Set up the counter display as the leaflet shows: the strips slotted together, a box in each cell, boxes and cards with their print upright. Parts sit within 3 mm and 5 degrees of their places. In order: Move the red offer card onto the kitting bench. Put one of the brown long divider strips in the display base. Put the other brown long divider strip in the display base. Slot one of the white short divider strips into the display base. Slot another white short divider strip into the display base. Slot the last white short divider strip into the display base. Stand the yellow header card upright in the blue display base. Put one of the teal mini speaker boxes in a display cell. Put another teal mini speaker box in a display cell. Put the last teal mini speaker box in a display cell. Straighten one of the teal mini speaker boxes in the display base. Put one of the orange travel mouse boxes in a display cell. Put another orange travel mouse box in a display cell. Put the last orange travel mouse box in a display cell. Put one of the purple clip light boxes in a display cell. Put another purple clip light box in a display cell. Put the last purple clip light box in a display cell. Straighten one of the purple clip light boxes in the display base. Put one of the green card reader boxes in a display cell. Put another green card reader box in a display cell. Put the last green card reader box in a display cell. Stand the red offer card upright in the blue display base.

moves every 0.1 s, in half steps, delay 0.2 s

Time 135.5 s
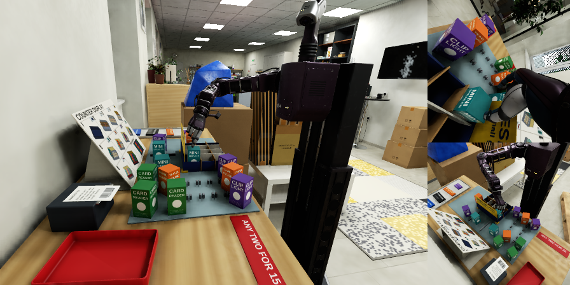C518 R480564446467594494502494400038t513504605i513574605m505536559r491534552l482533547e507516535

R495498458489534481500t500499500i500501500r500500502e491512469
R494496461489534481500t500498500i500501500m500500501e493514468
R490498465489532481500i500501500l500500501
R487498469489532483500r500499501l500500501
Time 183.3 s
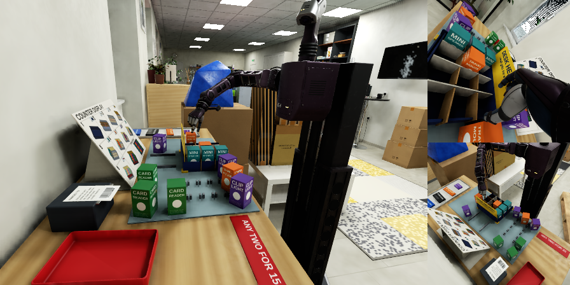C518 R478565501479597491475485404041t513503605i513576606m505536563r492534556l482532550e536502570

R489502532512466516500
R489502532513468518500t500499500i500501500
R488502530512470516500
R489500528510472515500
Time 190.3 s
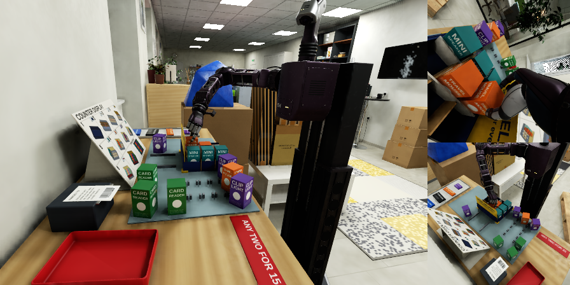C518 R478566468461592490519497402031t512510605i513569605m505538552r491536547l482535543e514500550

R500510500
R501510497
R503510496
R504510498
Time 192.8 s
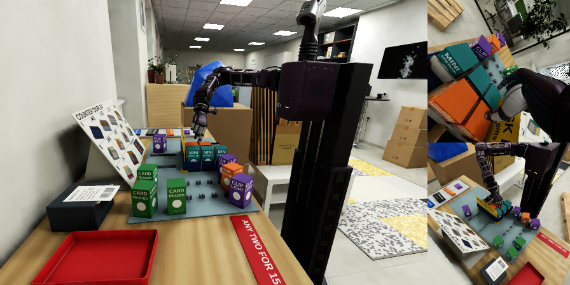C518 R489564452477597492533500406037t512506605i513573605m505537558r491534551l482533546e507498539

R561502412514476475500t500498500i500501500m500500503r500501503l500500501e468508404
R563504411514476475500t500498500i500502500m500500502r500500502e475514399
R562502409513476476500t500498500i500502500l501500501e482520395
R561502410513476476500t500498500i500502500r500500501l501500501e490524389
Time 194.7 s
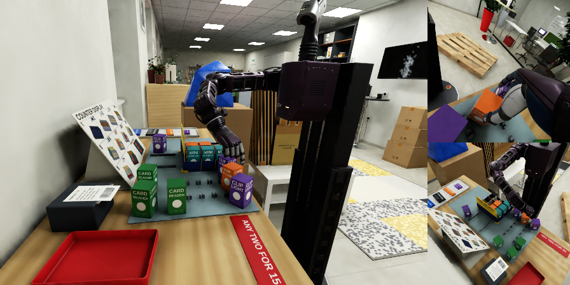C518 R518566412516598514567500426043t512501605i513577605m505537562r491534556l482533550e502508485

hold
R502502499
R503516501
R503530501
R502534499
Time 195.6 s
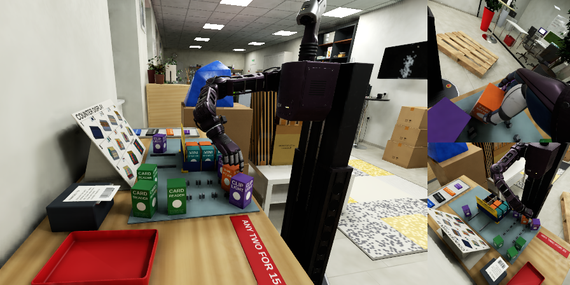C518 R518573412516598514567500426043t512501605i513577605m505537562r491534556l482533550e503513484

Rt500504500i500496500
hold
Ri500496500
Rt500503500i500496500
Rt500503500i500496500
Rt500503500i500496500
Rt500503500i500495500
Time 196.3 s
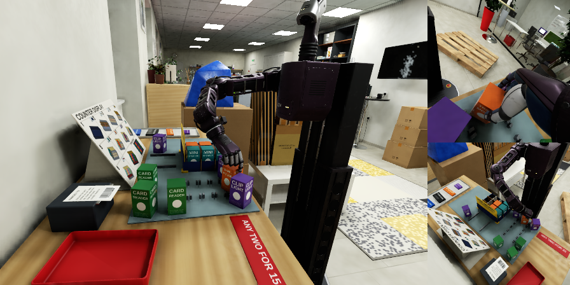C518 R518573412516598514567500426035t512506605i513571605m505537562r491534556l482533550e503513484

Rt500503500i500501500
Ri500496500
Rt501509499i501490499m500500498r500500498l500500498
Rt501514499i501483498m500500497
Ri501485498r500500497
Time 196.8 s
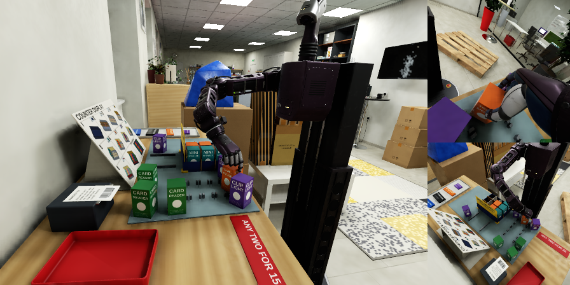C518 R518573412516598514567500426032t512508605i512569605m505537561r491534555l482533549e503513484

Rt501516498i502483498m500500497l501500498
Rr500500498
Rm500500497r500500498l501500498
Rt501516498r500500498l500500498
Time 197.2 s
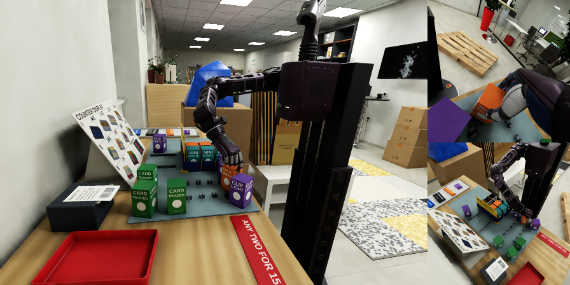C518 R518573412516598514567500426031t513509604i513568606m505537557r492534552l483533547e503513484

hold
R504494498m500500498r500500498l500500498
R504476498
R502454499
R500426500m500501498r500501498l500501499e494450510
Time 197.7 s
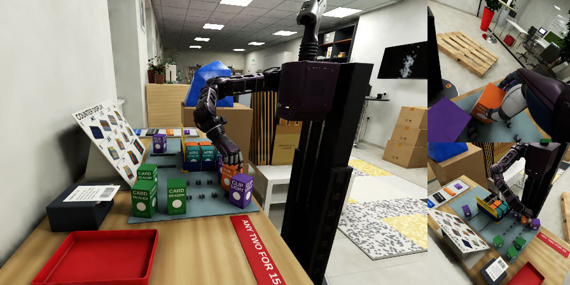C518 R518572412516598514567500426031t513509604i513568606m505537555r492534550l482533544e502512485

R502406504e493436512
R501400511500502500500e494438519
R498408528500506500500e493440537
R490440561502516499500
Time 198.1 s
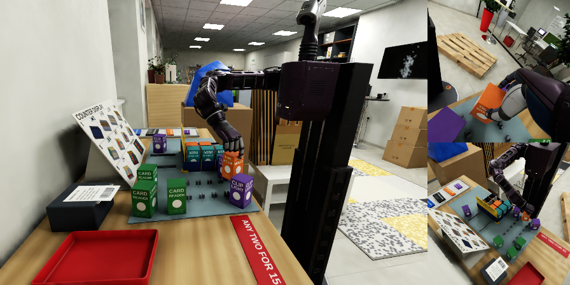C518 R518556413515598514567500426031t513509604i513568606m505538553r492535548l482534543e501500487

R484472590502524499500
R480486605502528499500
R481488607502526499500e510482624
R483490606502526499500e520480617
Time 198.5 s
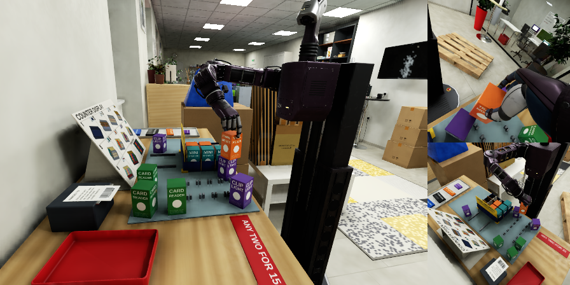C518 R515545427517598512557500418031t513509604i513568606m505538553r492535548l482534543e500493508

R482490605503528501500
R483490602503528501500
R481490603502526499500
R483492602502526499500e553500603
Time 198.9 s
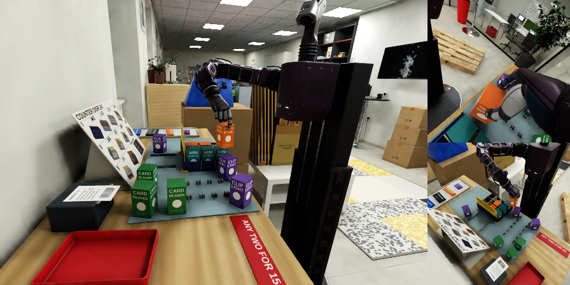C518 R510543452519598508537501407031t513509604i513568606m505538553r492535548l482534543e505490533

R484498590503524501500e554498587
R489520563503516501500
R494544534502508499500
R498560510
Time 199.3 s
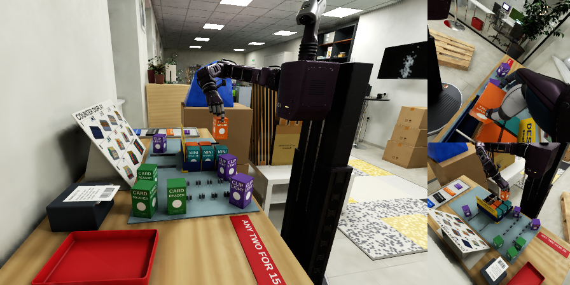C518 R507544471520598505521501402031t513509604i513568606m505538553r492535548l482534543e516491551

R498562501
R501552497501500502500
R502538499
R504518498
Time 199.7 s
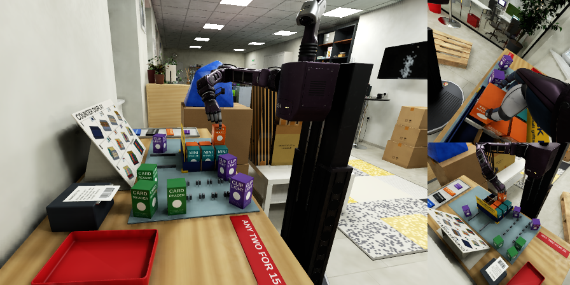C518 R506555473521598506520502402031t513509604i513568606m505538553r492535548l482534543e515498552

hold
Rt502516498r500501499l500501500
hold
hold
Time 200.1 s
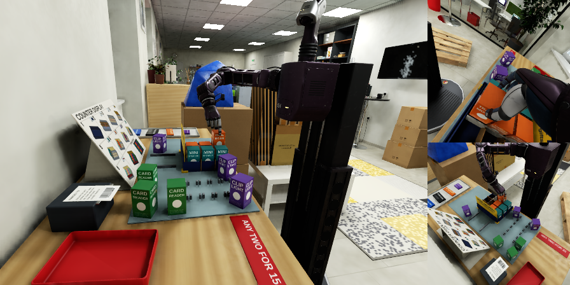C518 R506558473520598506519502402031t513509604i513568606m505538553r492535548l482534543e515499551

R502500499
R501498497
hold
hold
hold
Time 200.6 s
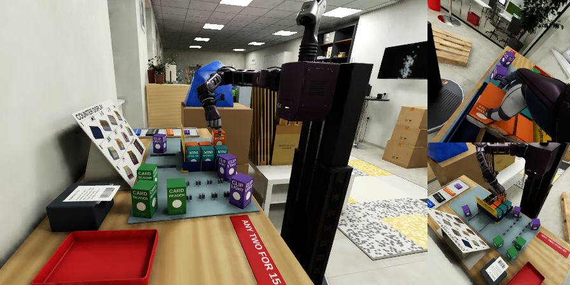C518 R506558473520598506519502402031t513509605i513568606m505538553r492535547l482535543e515499551

R502500499498500501500e502496504
R501500502494500501500e508500507
R503504501
R502508499
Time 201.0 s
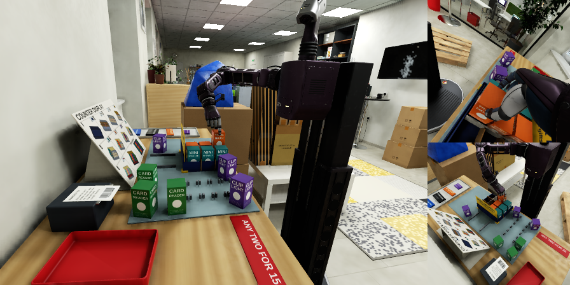C518 R506558473520598504519500402031t513509605i513568606m505538553r492535547l482535543e515498552

R501508497
R501512497
R502512499
R502510499498500501500
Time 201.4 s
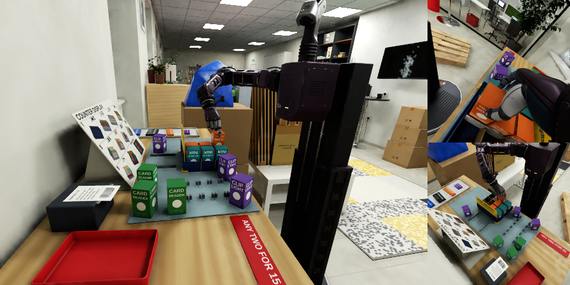C518 R506560473520598503519499402031t513509605i513568606m505538553r492535547l482535543e515500552

R502510499
R502510499497500499500
R503512501
R503510501
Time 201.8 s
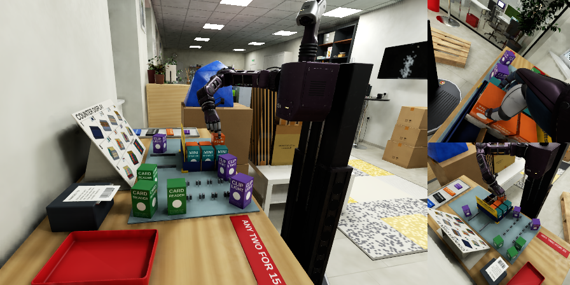C518 R506563473520598502520498402031t513509605i513568606m505538553r492535547l482535543e516501552

R500510500498500501500
R500510500
R502510499497500499500
R502510499
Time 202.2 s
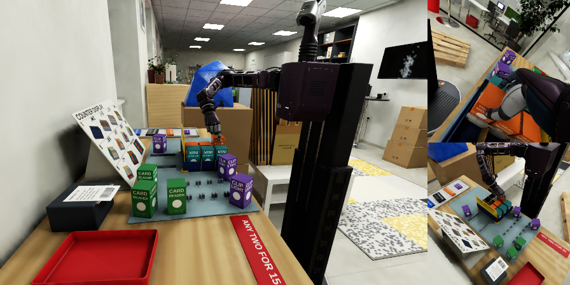C518 R506565473520598500520496402031t513509605i513568606m505538553r492535547l482535543e516503552

R502510499498500501500
R502512499498500501500
R503512501
R502510499
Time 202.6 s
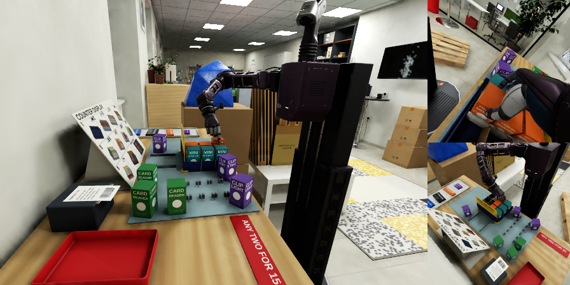C518 R506568473520598499520495402031t513509605i513568606m505538553r492535547l482535543e516505553

R502510499
R501510497
R501510497
R502510499
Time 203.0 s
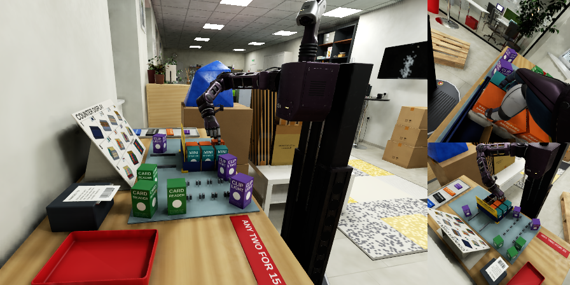C518 R506570474520598499520495402031t513509605i513568606m505538553r492535547l482535543e516506552

R504506498
hold
hold
Ri501485497r500501500
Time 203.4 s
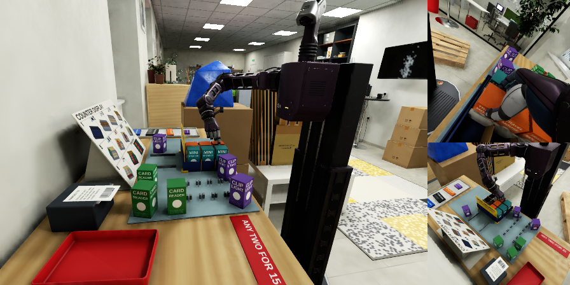C518 R506572473520598499520495402031t513509605i513568606m505538553r492535547l482535543e516507552

Rt500507499i500493499
R500498500t500499500i500501500r500499500
Rt500498500i500502500r500499500
hold
hold
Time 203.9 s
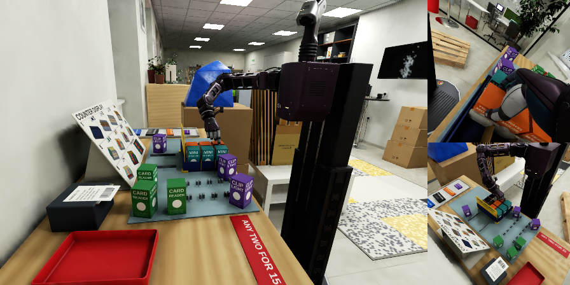C518 R506572474520598499520495402034t513507604i513569605m505538553r492535547l482535543e516507552

hold
hold
hold
R502484499
R502464499500502500500t500499500i500501500e503476505
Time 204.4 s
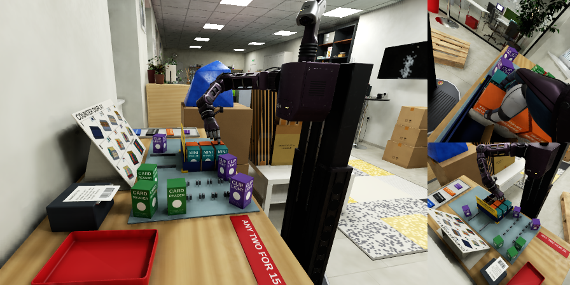C518 R506572474520598499520495402035t513507604i513570605m505538553r492535547l482535543e516507552

R494458514499510498500
R479468539498524496500m500499504r500500502l500499502
R471482559497534495500i500502500m500498506r500499503l501498503
R468494567497538495500m500498506r500499506l500499504
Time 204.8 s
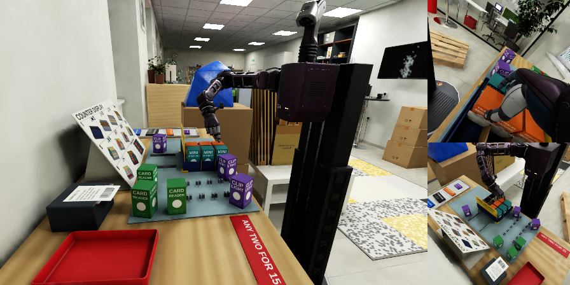C518 R504565477521598496511494401036t513506604i513571605m505538553r492535548l482535543e520503557

R468498567498540496500t500499500i500502500m500500505
R467500565498540496500m500501504l500500501e551498540
R466500563497538495500t500498500i500502500r500500503l501499503e545496533
R466502561497538495500t500499500i500501500r500500502
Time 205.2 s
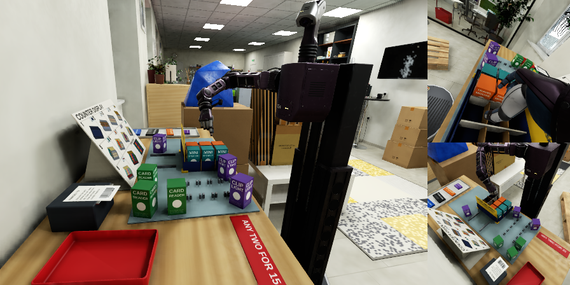C518 R497564490522597489486492401037t513505604i513573605m505536560r492534553l482534547e531504567

R464502558498540496500t500498500i500502500l500500501
R462500554498540496500i500501500l500500501
R460500546498540496500t500498500i500502500
R457500539497540495500
